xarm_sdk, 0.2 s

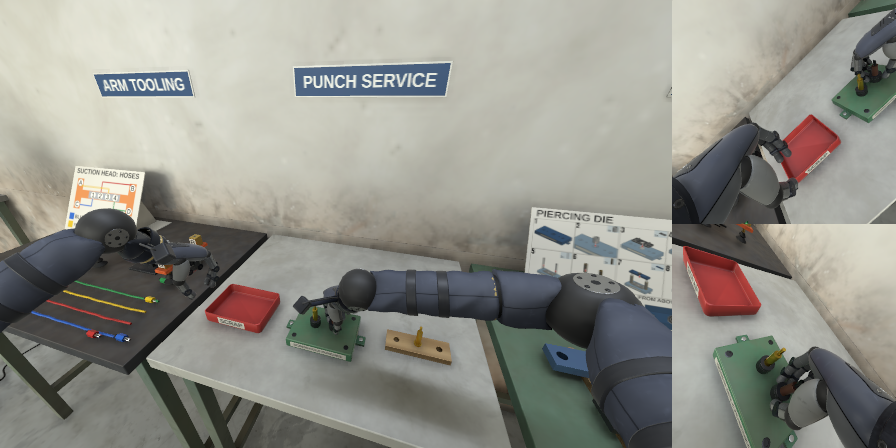R 572 36 47, 0 0 -100, 94 35 0, 23, tips 16 28 124, 21 65 126, 4 66 125, -13 59 122, -27 62 110. L 556 340 163, 0 0 -100, -93 38 0, 30, tips 15 -24 124, 24 -70 126, 6 -69 125, -10 -40 66, -21 -39 60. Base. Camera 141 5 548, 89 5 -46, 6 -100 0
right.set_servo_cartesian([572.3, 35.7, 47.1, -179.8, -0.2, 110.7])
right.set_gripper_position(205)
right.move_thumb(16.1, 27.6, 124.0)
right.move_index(21.4, 65.4, 125.7)
right.move_middle(3.7, 66.2, 125.3)
right.move_ring(-12.7, 58.8, 121.5)
right.move_little(-27.4, 61.6, 109.6)
left.set_servo_cartesian([555.9, 340.1, 162.6, 179.9, -0.1, -112.3])
left.set_gripper_position(269)
left.move_thumb(14.7, -24.2, 124.0)
left.move_index(23.6, -69.7, 125.5)
left.move_middle(5.9, -69.4, 125.3)
left.move_ring(-10.4, -40.0, 66.2)
left.move_little(-20.9, -39.2, 59.5)
base.move(0.0, 0.0, 0.0)

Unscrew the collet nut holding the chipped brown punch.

right.set_servo_cartesian([573.7, 36.7, 46.8, -179.8, -0.2, 82.2])
right.set_gripper_position(237)
right.move_thumb(16.1, 26.9, 123.9)
right.move_index(21.3, 66.8, 125.6)
right.move_middle(3.7, 68.6, 125.4)
right.move_ring(-12.7, 61.7, 121.6)
right.move_little(-27.3, 64.4, 109.6)
left.set_servo_cartesian([556.0, 340.5, 162.5, 179.9, -0.1, -112.3])
left.set_gripper_position(270)
left.move_thumb(14.7, -23.8, 124.3)
left.move_index(23.6, -69.6, 125.1)
left.move_middle(5.8, -69.6, 125.4)
left.move_ring(-10.6, -40.1, 66.3)
left.move_little(-20.3, -39.2, 59.6)
